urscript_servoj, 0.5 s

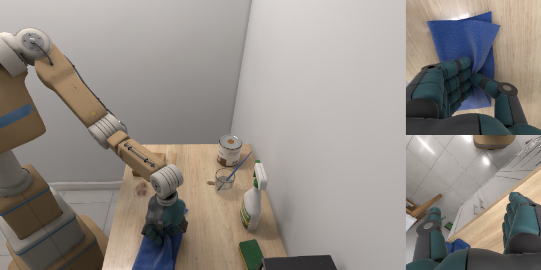R joints 55 15 62 18 -115 -81, 661 -242 1107, 0 0 -100, 0 100 0, 156, tips 0 -96 181, 43 93 184, 14 93 184, -14 93 184, -43 93 184. L joints 40 14 59 17 -99 -145, 617 275 941, -2 -3 -100, 86 51 -3, 1, tips 0 10 174, 43 -17 181, 14 -17 181, -14 -17 181, -43 -17 181. Torso joints 689. Camera 982 -21 1757, -48 61 -63, 75 65 6
servoj([0.9591, 0.2694, 1.0753, 0.3091, -2.0019, -1.4109]) # right
rq_move(0) # right
set_thumb([0.000, -0.096, 0.181]) # right
set_index([0.043, 0.093, 0.184]) # right
set_middle([0.014, 0.093, 0.184]) # right
set_ring([-0.014, 0.093, 0.184]) # right
set_little([-0.043, 0.093, 0.184]) # right
servoj([0.7027, 0.2523, 1.0311, 0.2971, -1.7259, -2.5277]) # left
rq_move(254) # left
set_thumb([0.000, 0.010, 0.174]) # left
set_index([0.043, -0.017, 0.181]) # left
set_middle([0.014, -0.017, 0.181]) # left
set_ring([-0.014, -0.017, 0.181]) # left
set_little([-0.043, -0.017, 0.181]) # left
set_torso([0.689])

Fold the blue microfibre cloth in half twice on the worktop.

servoj([0.6923, 0.2451, 1.0490, 0.2923, -1.7422, -2.5220]) # left
rq_move(255) # left
set_thumb([0.000, 0.001, 0.172]) # left
set_index([0.043, -0.010, 0.180]) # left
set_middle([0.014, -0.010, 0.180]) # left
set_ring([-0.014, -0.010, 0.180]) # left
set_little([-0.043, -0.010, 0.180]) # left
